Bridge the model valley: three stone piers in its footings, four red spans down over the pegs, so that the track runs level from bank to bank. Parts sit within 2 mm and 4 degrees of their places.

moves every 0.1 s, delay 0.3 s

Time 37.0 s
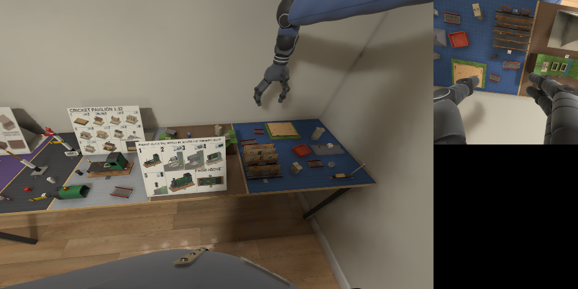C547 R575602419500600499402499480092t500437677i515551678m485551678e626486325

R550518506501484499500t500509500i500495500m500495500e521522498
R550519506501484499500t500511500i500497500m500497500e521525499
R550520506500484499500t500512500i500497500m500497500e520527500
R549518506500484499500t500506499i500494499m500494499e518526500
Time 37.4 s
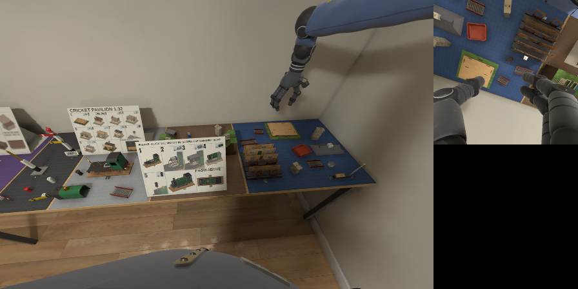C547 R597610422500600500410500457071t500448677i515542678m485542678e634491323

R549520506500484499500t500502500i500499500m500499500
R549520506501484499500t500504500i500497500m500497500e512522501
R548519506501484499500t500502500i500502500m500502500e514528501
R549519506501484500500t500502500i500501500m500501500e513530502
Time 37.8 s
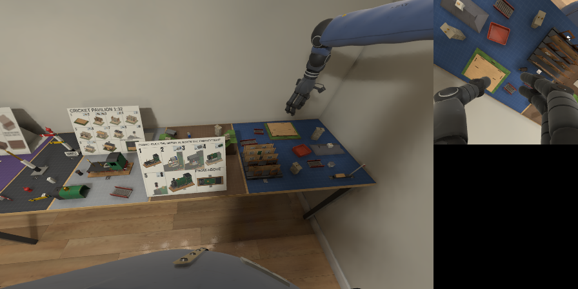C547 R618620425500600499422499437057t500458676i515537678m485537678e642501322

R550520506501484500500e507525505
R550520506501485499500e504525507
R549519507501485499500e503529508
R549519506501486499500e501530510
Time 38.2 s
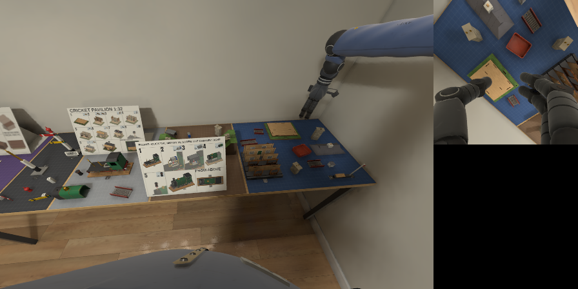C547 R640629428499600499440499420055t500460676i515538678m485538678e647510322

R548519506501487499500e499534512
R546521505501487499500
R541523504501489499500
R533521504501491498500e490534516
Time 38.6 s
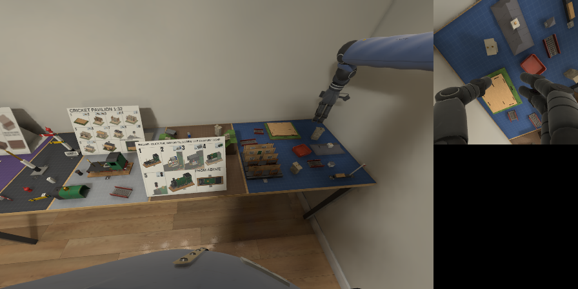C547 R661638431499600500458499409055t500460676i515538678m485538678e648521324

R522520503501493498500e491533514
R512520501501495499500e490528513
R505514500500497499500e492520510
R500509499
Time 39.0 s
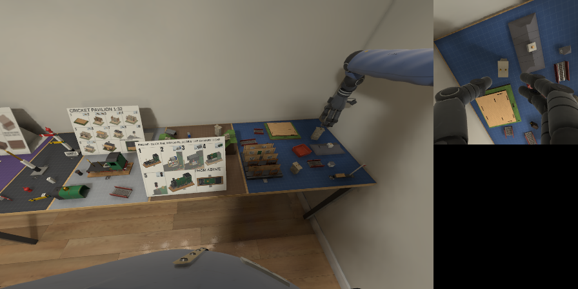C547 R676648433499600500471500404055t500460676i515538678m485538678e646532328

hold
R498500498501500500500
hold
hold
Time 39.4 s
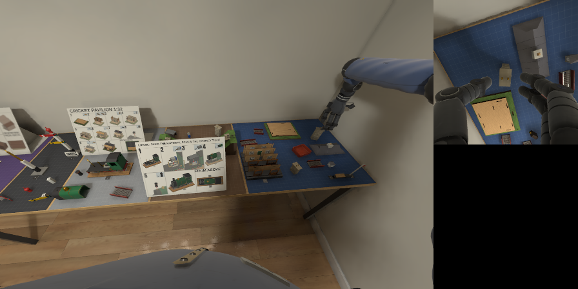C547 R678653433500600499474499403055t500460676i515538678m485538678e645537330

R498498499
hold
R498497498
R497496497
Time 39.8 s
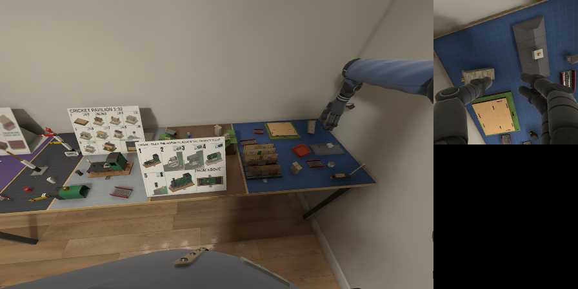C547 R678653433500600500474500403055t500460676i515538678m485538678e646537329

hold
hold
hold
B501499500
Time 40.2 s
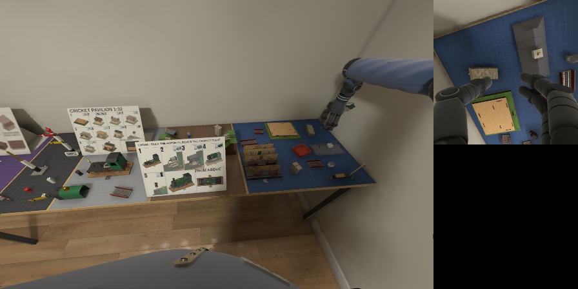C547 R677653433500600500474500403055t500460676i515538678m485538678e647536329

B507495503
B517489507
B526483511
B532479513
B533479513
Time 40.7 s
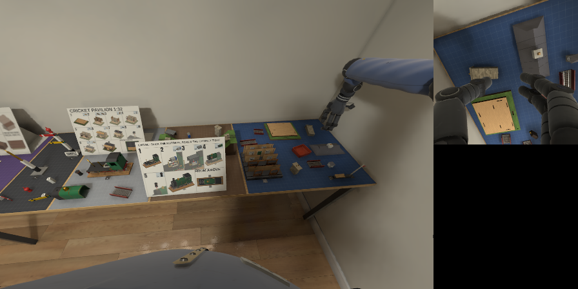C547 R678652433500600501474501403055t500460676i515538678m485538678e648537332

B528482511
B519488508
hold
hold
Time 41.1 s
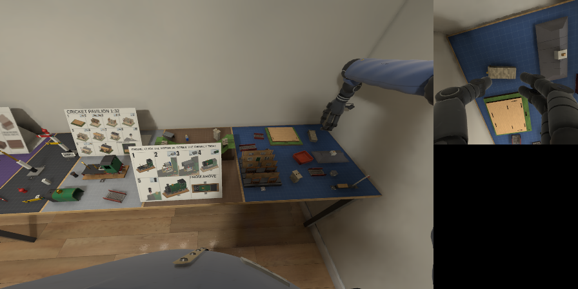C547 R677654433499600500474500403055t500460676i515538678m485538678e646536330

hold
hold
hold
hold
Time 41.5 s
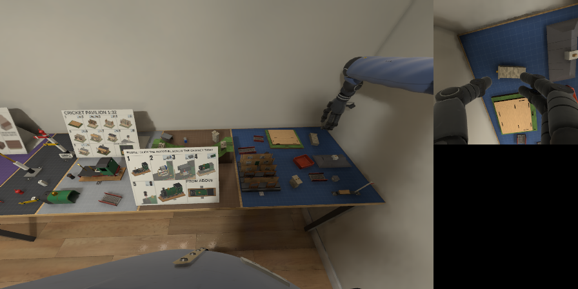C547 R677652432500600501474501403055t500460676i515538678m485538678e647535328

hold
hold
hold
hold
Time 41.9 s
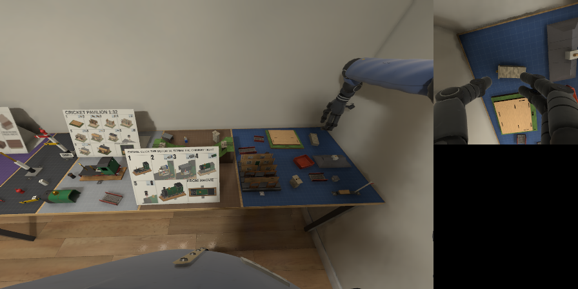C547 R677653433500600500474500403055t500460676i515538678m485538678e646536328

R498499499500498500500t500498500i500502500m500502500
R498499499500496500500t500496500i500505500m500505500
R498499498500492500500i500504500m500504500e494509506
R498500497500489500500e496513505
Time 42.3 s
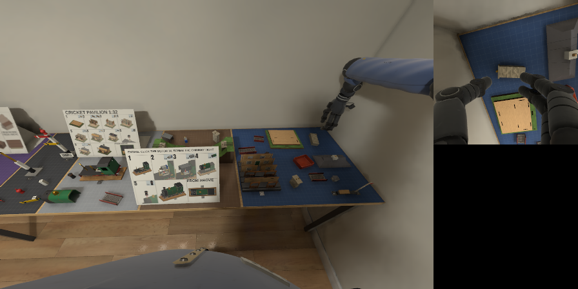C547 R677653433500600500474500403055t500460676i515538678m485538678e647536329

R497502497500486500500
R496503498500483500500
R496504498500481500500e493510507
R497503499500481501500e493514508
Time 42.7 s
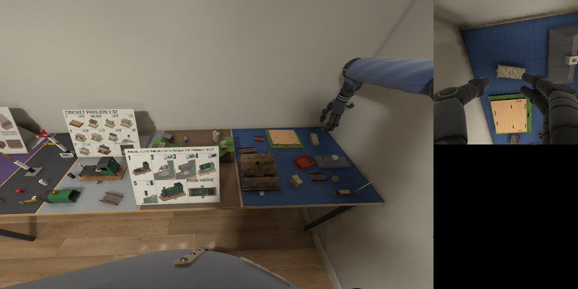C547 R677653433499600500487500401063t500457676i515542678m485542678e647537328

R497504498500482501500
R497504498500482500500
R497505497500481500500e493512507
R497504498500481500500e492515508
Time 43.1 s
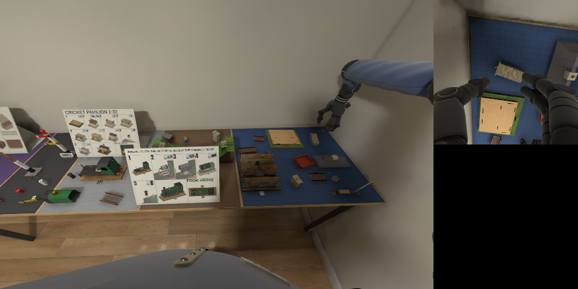C547 R676656433498600500514500401063t500456676i515542678m485542678e647538329

R497506497500482500500e491514508
R496505498500482500500e491514508
R497505498500481500500e491516508
R497506498500481501500
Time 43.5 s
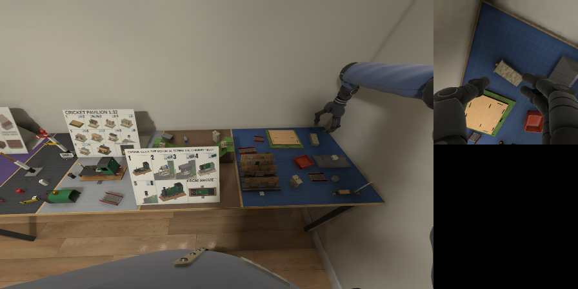C547 R675659432498600499541500409063t500456676i515542678m485542678e646540330

R497505499500481501500
R497506498499482500500e488513512
R498506497499482500500e489517512
R498506498500481500500
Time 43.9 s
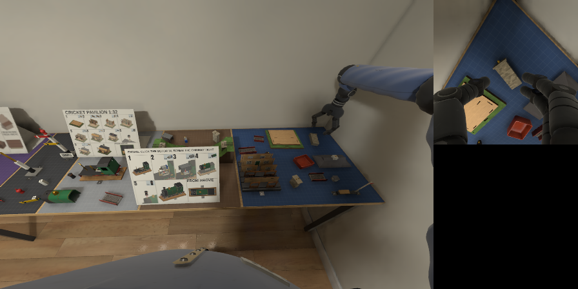C547 R675661432497600498564501424063t500456676i515542678m485542678e645542331

R498505499500481500500
R497506498499482500500
R498505498499482500500
R498506498500482500500
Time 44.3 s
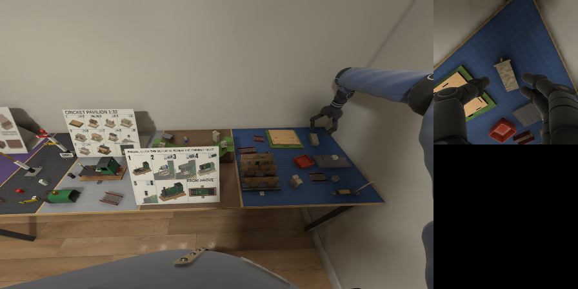C547 R674665432497600497583500444063t500456676i515542678m485542678e643544333

R498507498500485499500
R498509498500489499500
R498514499500494500500
R499519498
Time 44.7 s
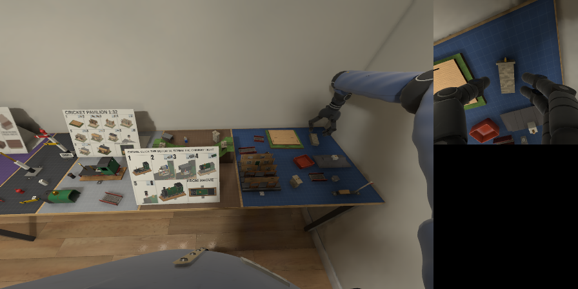C547 R674668432498600495595500468063t500456676i515542678m485542678e640545334

R499521498
R499518498
R499513498
R498508498
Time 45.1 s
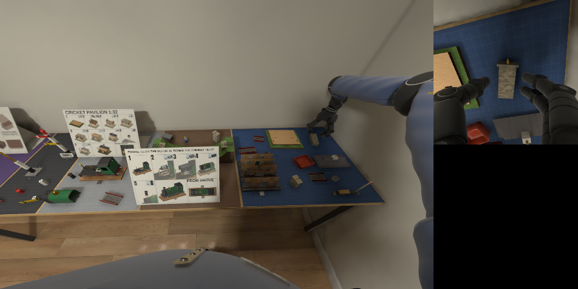C547 R674676432498600495597500475063t500456676i515542678m485542678e638550336

R499503499
hold
hold
hold
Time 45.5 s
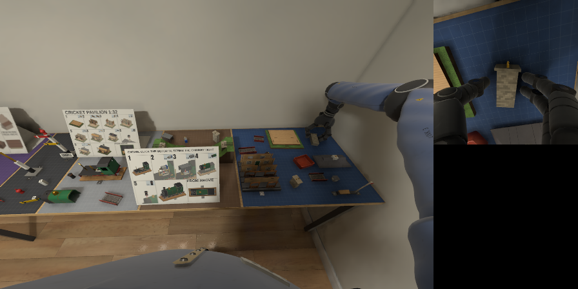C547 R674681432498600495597500475063t500456676i515542678m485542678e637554337

hold
hold
R499498497
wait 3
Rt500508500i500492500m500492500
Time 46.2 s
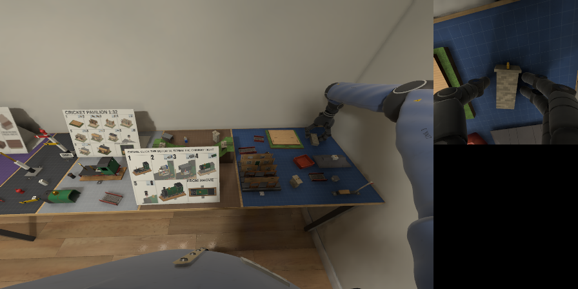C547 R674681432499600495597500475063t500456676i515542678m485542678e638553336

Rt500512500i500488500m500488500
Rt500512500i500488500m500488500
Rt500503500i500498500m500498500
Rt500507498i500495499m500495499
Rt500515495i500489497m500489497
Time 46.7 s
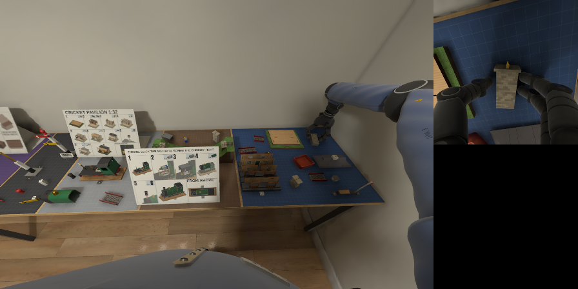C547 R674681432499600495597500475043t500467677i515532678m485532678e638554336

Rt500524492i500481495m500481495
Rt500523492i500482495m500481495
Ri500482495
Ri500482495
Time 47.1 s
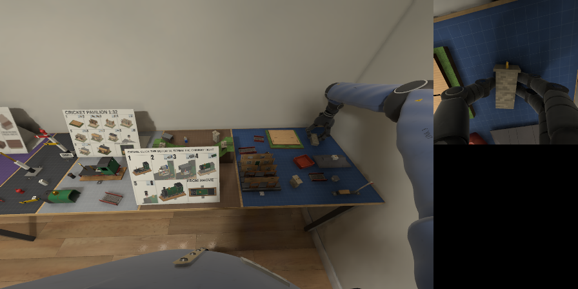C547 R674681432499600495597500475034t500472675i515528677m485529677e638554336

R499495498m500481494
R499492498
R499486498
R498481498
R498477498
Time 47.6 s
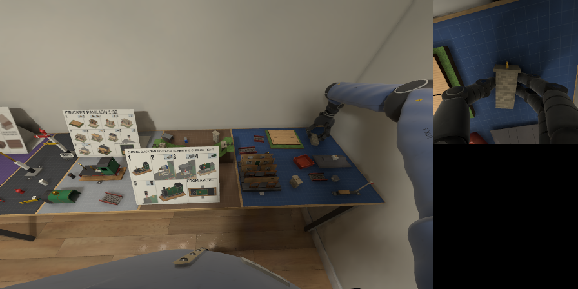C547 R674680432499600495597500475034t500472675i515528677m485529677e638553336

R499479497
R499483498
R498489498
R498493498
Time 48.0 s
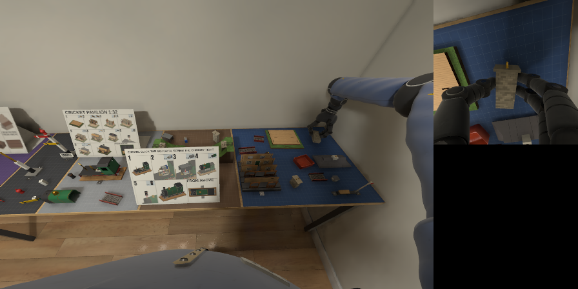C547 R674673432499600495597500475034t500472675i515528677m485529677e640547335

hold
hold
hold
R499496498501501499500
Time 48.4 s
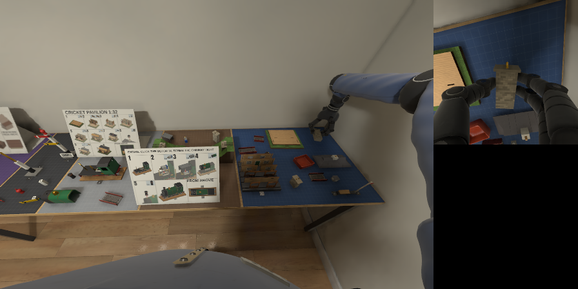C547 R674670432499600495597500475034t500472675i515528677m485529677e640545334

R499493498504502499500
R499490497507503498500
R500487495510505497500
R499485496514507496500
R500484497516508495500
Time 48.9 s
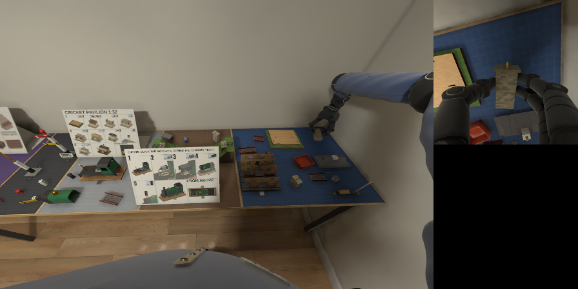C547 R674668431501600502596499472034t500472675i515528677m485529677e647541329

R499487497517508494500
R499490498517508494500e533505462
R499492498517509493500e531516463
R501494497517509493500e527520467
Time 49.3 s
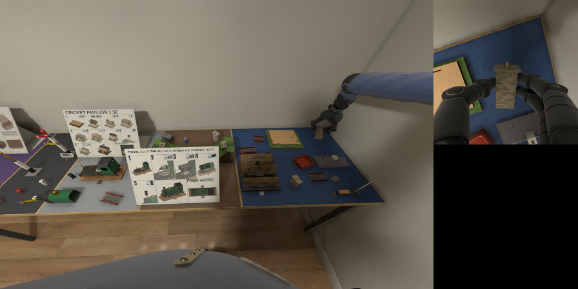C547 R675663431510597521593499462034t500472675i515528677m485529677e663535312

R501495496517508492500
R500496497516508492500
R499497498516508491500
R500498498516508490500
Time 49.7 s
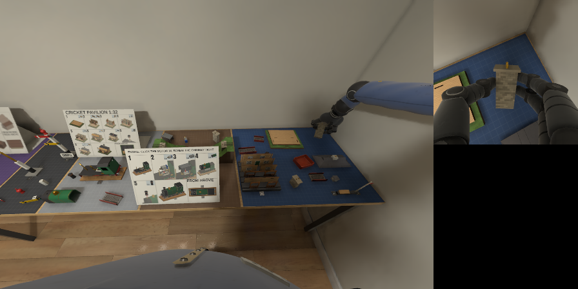C547 R676661431524588541587499451034t500472675i515528677m485529677e675540298

R501499497515508490500
R501500497514509489500
R500501498514509488500
R499501498514508488500
